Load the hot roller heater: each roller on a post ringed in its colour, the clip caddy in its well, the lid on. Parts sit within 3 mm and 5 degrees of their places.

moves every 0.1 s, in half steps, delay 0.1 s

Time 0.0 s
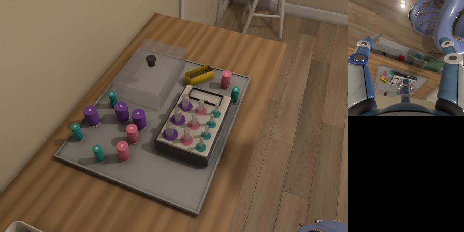C550 R638614387499600500448499415142t500418647i571541647m429541647e673540315

hold
R496498502
R484496509504502498500
R461492520507504496500e459492509
R432492531509506495500e429488516
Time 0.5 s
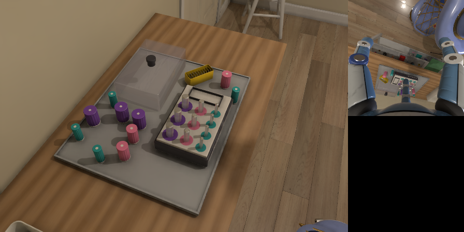C550 R634613389501600502446502416142t500418647i571541647m429541647e669539316

R405500539511506494500e407490526
R382514542511506494500
R363534541508506498500
R351556537503506501500e382516556
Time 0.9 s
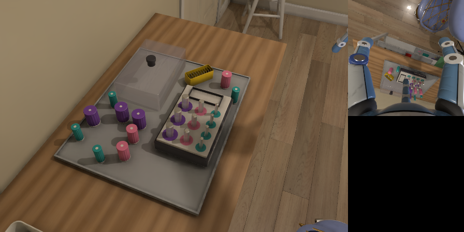C550 R610616398505600508443510419142t500418647i571541647m429541647e646538324

R352576529500506504500e392528564
R362590519495506507500e406536566
R379592508491506509500e421542560
R404582500491506509500e441538551
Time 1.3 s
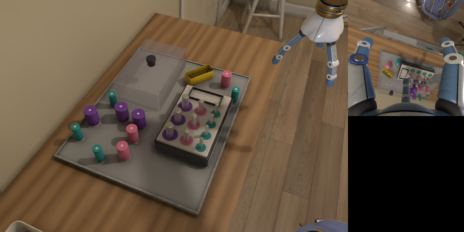C550 R581634402503600504439505421142t500418647i571541647m429541647e624546338

R432564497493506508500e461530537
R460538497495504507500
R483516498
hold
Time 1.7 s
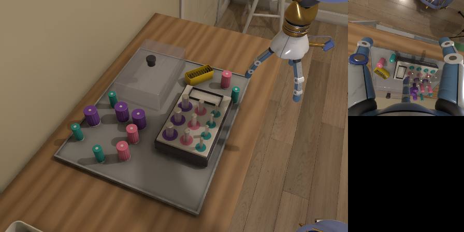C550 R570644402500600499436499423142t500418647i571541647m429541647e618551344

hold
hold
R494510510t500502500i498499500m502499500
R484522520t500508500i493496500m507496500
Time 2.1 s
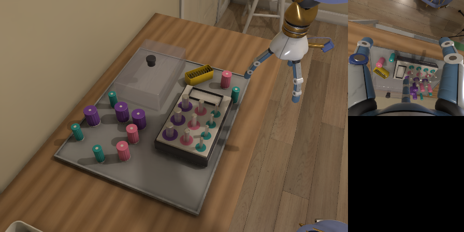C550 R570645403499600500437499423142t500419647i570541647m430541647e618551344

R465536535t500512500i490494500m510494500
R451546548t500511500i490495500m510495500
R443554559t500508500i491495500m509495500
R442556564t500506500i491495500m509495500
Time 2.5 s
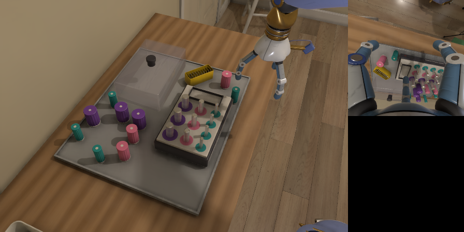C550 R560654412500600499436499423120t500432647i559534647m441534647e608562354

R442562564t500505500i491494500m509494500
R450564558t500505500i491494500m509495500
R466552537t500507500i491494500m509495500
R481538520t500508500i490495500m510495500
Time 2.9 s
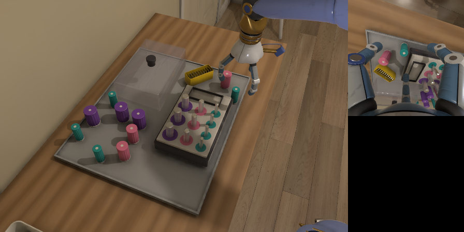C550 R550667424500600499437499423099t500439647i548527647m452528647e600579365

R492520507t500508500i490495500m510494500
R498508501t500508500i490495500m510494500
Rt500508500i490494500m510494500
Rt500508500i489494500m511494500
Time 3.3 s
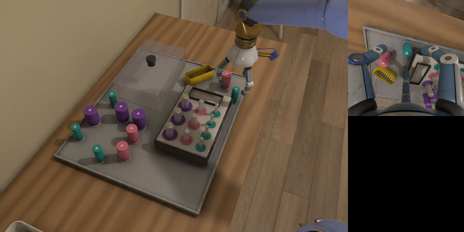C550 R549669425499600500436499423075t500449647i537521647m463521647e599581366

Rt500509500i489493500m511494500
Rt500512500i490494500m510494500
Rt500512500i495497500m505497500
Rt500513499i496498499m504497499
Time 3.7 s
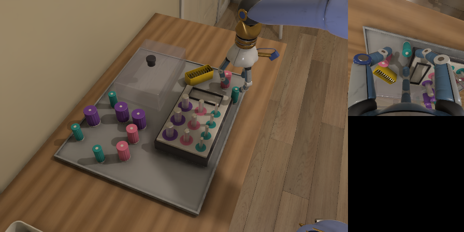C550 R549669425499600500437499423049t500462647i525515647m475515647e599581366

Rt500504499i497498499m503498499
Rt500507498i488493496m512493496
Rt500502500i499500500m501500500
Rt500504501i502501501m498501501
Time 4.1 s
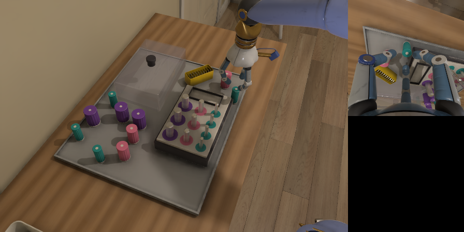C550 R549669425499600500436499423032t500470646i518511645m482511645e599581366

Ri506504502m494504502
R502504499m496502501
R505512497i502501500
R504524498
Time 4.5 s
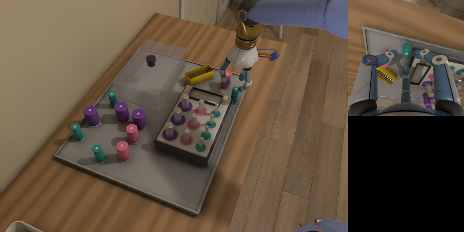C550 R550671424499600500437499423040t500472647i524514647m476514647e599581366

R499534498
R500534500
R500524500
R502512499
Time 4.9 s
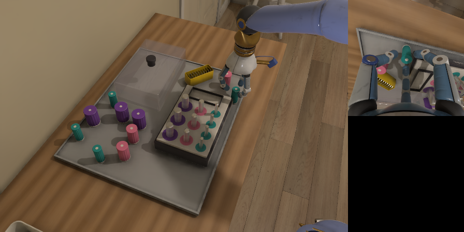C550 R550677424499600500437499423040t500472647i524514647m476514647e598584367

R500504500
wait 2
R500500500t500504500i498499500m503498500
Rt500506500i496497500m505497500
R500502500t500506500
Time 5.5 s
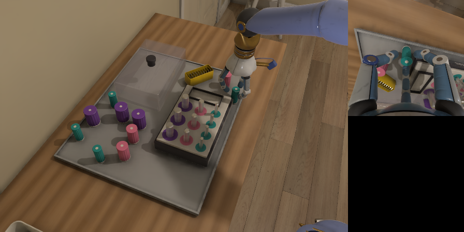C550 R550678424499600500436499423036t500475647i523513647m478513647e598584367

Rt500506500i496497500m505497500
R502500499t500506500i496498500m505497500
R502498499t500506500i495498500m505497500
R500496500t500506500i495498500m505497500
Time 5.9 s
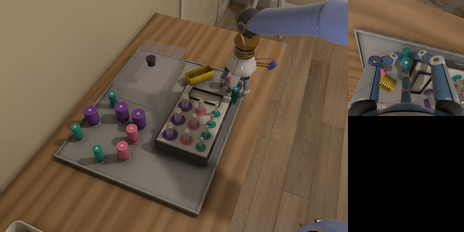C550 R550678424499600500437499423023t500482647i518511647m483510647e598584367

R499494498t500502499i499499499m502499499
R499484498t500509495i489493494m512493493
R502472499t500516490i480488487m521488486
R502460499t500522487i474485482m527484481
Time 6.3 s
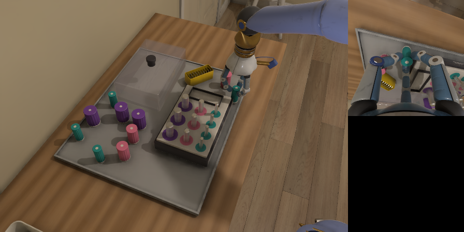C550 R550675424499600500437499423020t500484646i517510646m485509646e599582366

R502456499t500521488i474485483m526485482
R500470500t500520489m525485483
Ri475486484
hold
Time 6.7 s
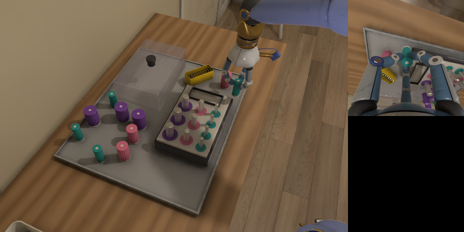C550 R550668424499600500436499423019t500485646i517510646m485509646e600580365

hold
R501486497
R498472492
R490460478
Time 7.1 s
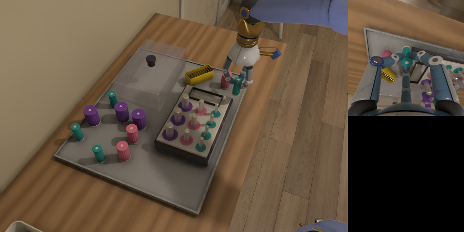C550 R550666423499600500436499423019t500485646i517510646m485509646e600578364

R479454461
R460450440
R446456423
R443464413e480478447
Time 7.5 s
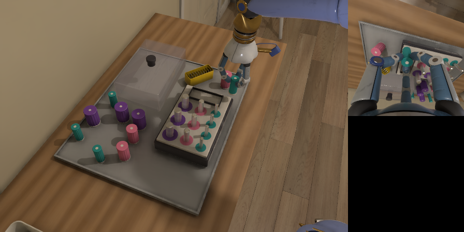C550 R542656411499600500436499423019t500485646i517510646m485509646e599572357

R444468412e480482447
R449472412
R450474409
R445476405
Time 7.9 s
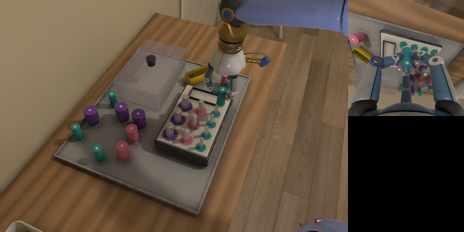C550 R530650392499600500436499423019t500485646i517510646m485509646e595569346

R442480407
R450492418
R459502429
R474514453
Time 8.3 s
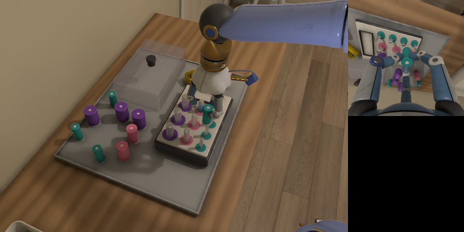C550 R519648374499600500436500423019t500485646i517510646m485509646e591569338

R485522474
R494518489
R500508496
hold
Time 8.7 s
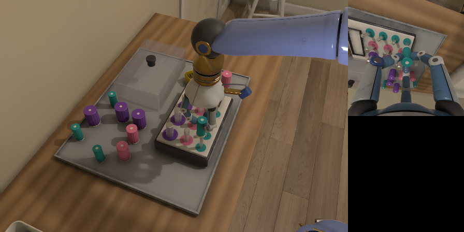C550 R517651370499600500436499423019t500485646i517510646m485509646e589570336

hold
hold
R504506500
R505512497
R503518496
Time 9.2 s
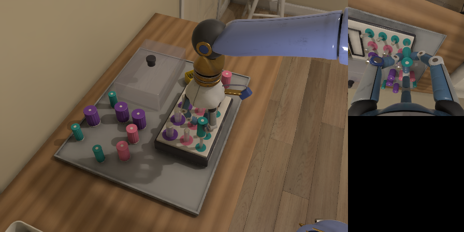C550 R518652370499600500436499423019t500485646i517510646m485509646e590570336

R503524496i474487484m525484483
R502534499
R500540500
R498542501
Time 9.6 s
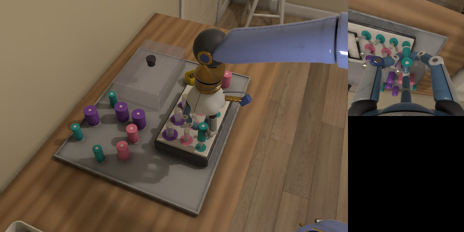C550 R518658369499600500437499423019t500485646i516510646m485509646e588572337

R501540502
R501528502
R500516500
hold
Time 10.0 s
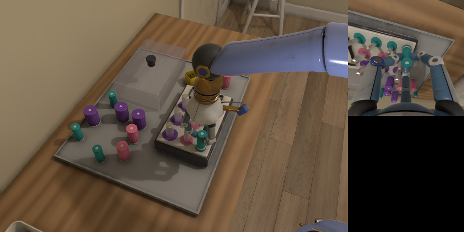C550 R518666369499600500437499423019t500485646i516510646m485509646e587574337

hold
hold
Rt500515493i481489489m520488488
R501502502t500505498i493496497m507496497
R501500502t500499500i501500500m499500500
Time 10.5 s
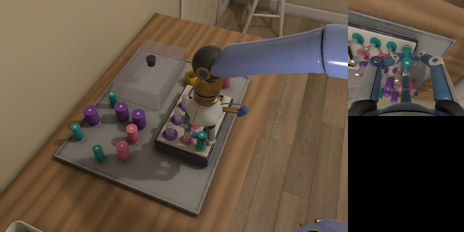C550 R518666369499600500437499423020t500484646i516510646m484509646e587574337

R502496499t500499500i501501500m499501500
R502486499t500498500i501501500m499501500
R503472496i501501500m499501500
R506462483t500494500i504503500m496502500e513478482
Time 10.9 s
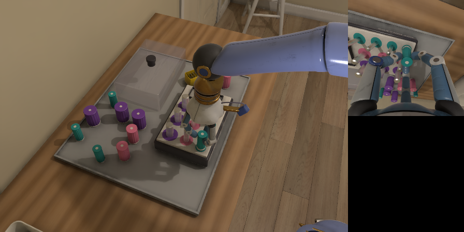C550 R518663369499600500436499423025t500481646i518511646m482510647e588572337

R513462465t500494500i505502500m496502500e518468470
R522468437t500494500i503501500m496502499
R528480418t500497500m498501500
R523496430m499501500
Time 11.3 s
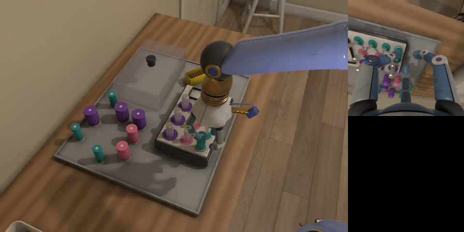C550 R523657357499600500437499423035t500475647i522513646m478513646e593563329

R515510457
R507512480
hold
hold
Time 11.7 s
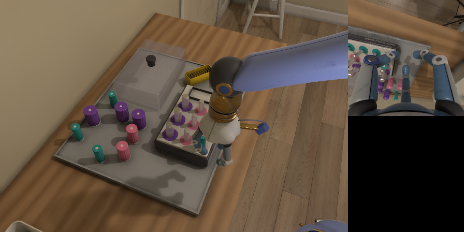C550 R525658351499600500436499423036t500475647i522513646m477513647e595562326

hold
hold
R500490500e499492498
R500474500e499476498
R500460500e500462500
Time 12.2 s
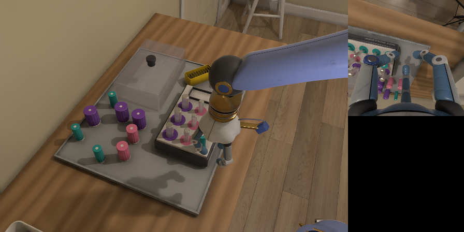C550 R524656351499600500437499423036t500475647i522513646m477513647e595559326

R500450500e503456501
R500452500e502458499
R500456500e500458500
R500458500e500458500
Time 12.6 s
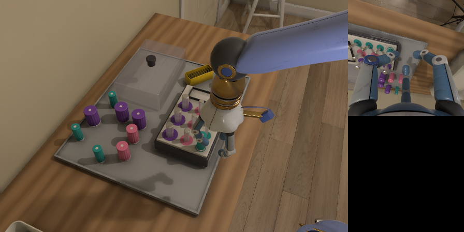C550 R524645351499600500437499423036t500474647i522513646m477513647e595550326

R501462502e498460501
R500476500e496468500
hold
hold
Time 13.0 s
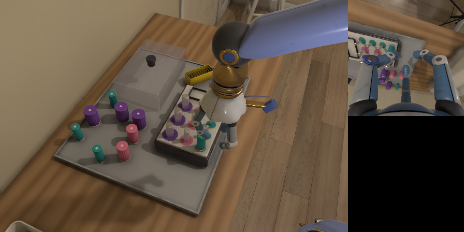C550 R524640351499600500437499423036t500474647i522513646m477513647e594543326

hold
hold
hold
B501500500
B504502500
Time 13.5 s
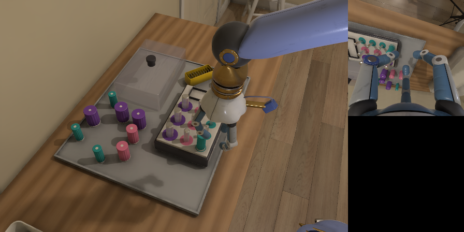C550 R524640351499600500437499423036t500474647i522513646m477513647e594544326

B510504500
B515506500
B520507500
B525509499
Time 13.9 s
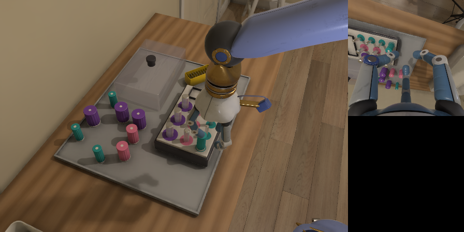C550 R519640352499600500436499423036t500474647i522513646m477513647e588544327

B530511499
B533512500
B537514500
B539515500
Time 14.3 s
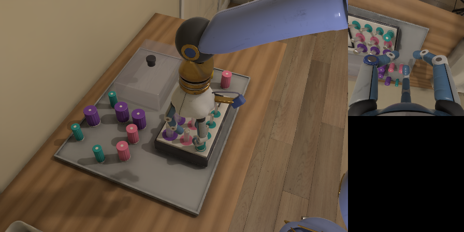C550 R505640355499600500436499423036t500474647i522513646m477513647e573544330

B542516499
B543516499
B544516500
B544516500
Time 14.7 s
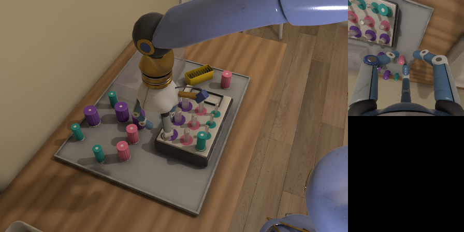C550 R486640358499600500436499423036t500474647i522513646m477513647e554544334

B544516499
B542516499
B540515500
B537514500
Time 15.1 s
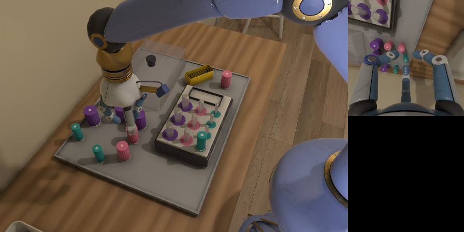C550 R467640362499600500436499423036t500474647i522513646m477513647e535544338

B534512499
B531511499
B525509500
B521508500
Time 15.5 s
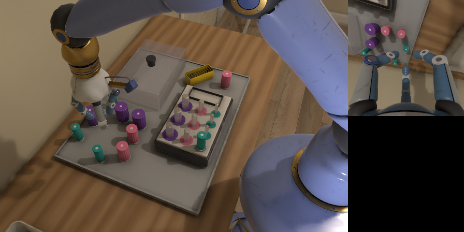C550 R452640366499600500436499423036t500474647i522513646m477513647e521544340

B515506500
B510504500
hold
hold
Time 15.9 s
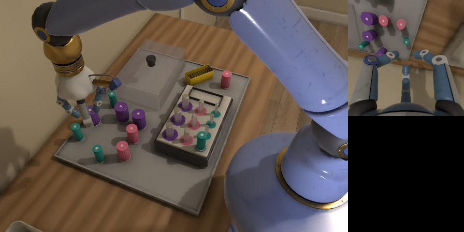C550 R446640367499600500436499423036t500474647i522513646m477513647e516544341

hold
hold
R498512501t500498500i501500500m499501500
R498528501
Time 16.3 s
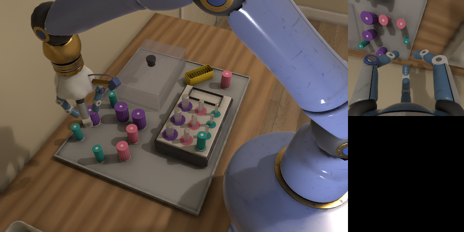C550 R446640367499600500436499423036t500474647i522513646m477513647e516544341

R498552501t500499500
R497574504
R498592501
R499596498
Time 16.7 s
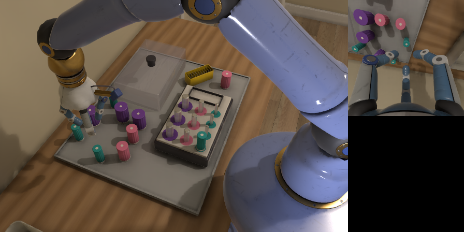C550 R446654367500600500436499423038t500473647i523513646m477514647e510550343

R500576500501498502500
R501550502
R500526500
R499510498
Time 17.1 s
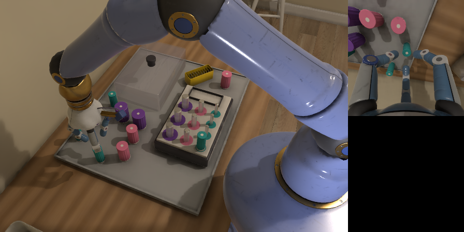C550 R445668367499600500437499423038t500473647i523513646m477514647e506556345

hold
hold
hold
R498506501
R496514500
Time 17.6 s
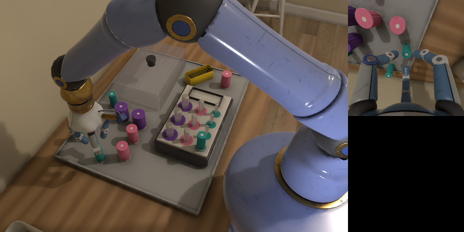C550 R445669367499600500437499423038t500473647i523513646m477514647e506557345

R495524498
R498534496
R501534497
R500528500
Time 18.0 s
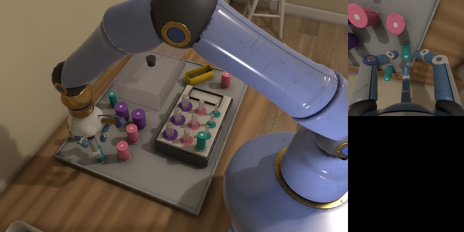C550 R445675366499600500437499423038t500473647i523513646m477514647e503560345

R500516500
hold
hold
hold
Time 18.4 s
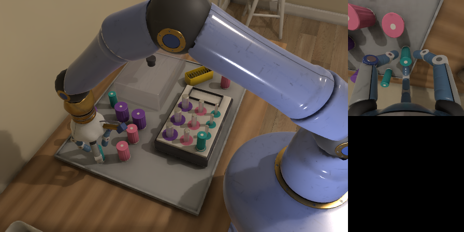C550 R444678366499600500437499423038t500473647i523513646m477514647e503562345

R499500503t500503500i498499500m502498500
R500502504t500505500i496498500m504497500
Rt500505500
R501502502t500505500i496498500m505498500
Rt500505500i496498500m505498500
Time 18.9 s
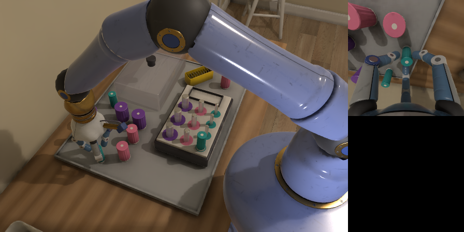C550 R444678367499600500437499423030t500478647i520511646m480511647e503562346

Rt500505500m505498500
R500498500t500505500i496498500m504497500
R500494500t500501499i499499499m502499499
R502484499t500508496i489494495m511493494
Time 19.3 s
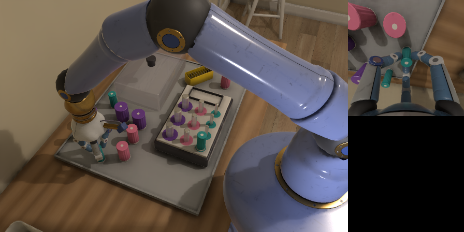C550 R445678367499600500437499423023t500482647i518510647m483510647e503562346

R502472499t500516492i480488488m521488487
R500460500t500521488i474485483m526485482
R501456502t500520489m525485483e513478491
R501470502
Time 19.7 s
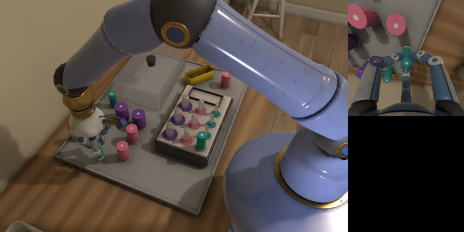C550 R445672367499600500437499423019t500484646i516509646m485509646e505557345

hold
hold
R500500500
R502496499
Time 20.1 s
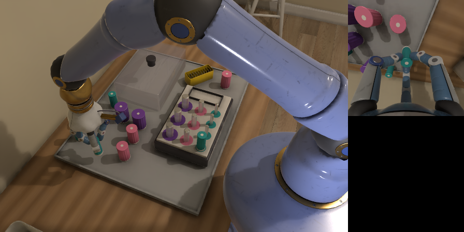C550 R445669367499600500437499423019t500484646i516509646m485509646e506557344

R503486501
R511476503
R532466508
R553460509
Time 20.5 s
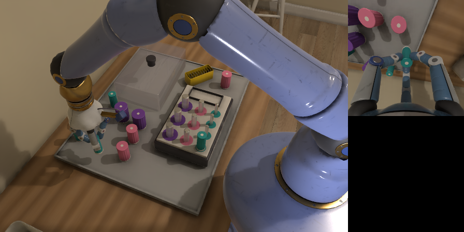C550 R447666367499600500437499423019t500484646i516509646m485509646e509552344

R575458511
R588462515499500498500
R597468519
R601474522
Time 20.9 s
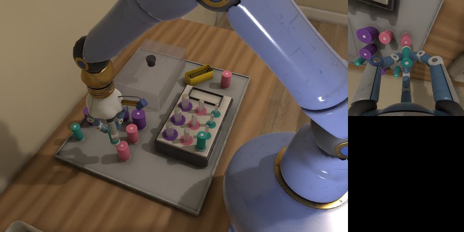C550 R463657370498600500437499423019t500484646i516509646m485509646e522540345

R606480519
R611482519
R609480520
R606478522
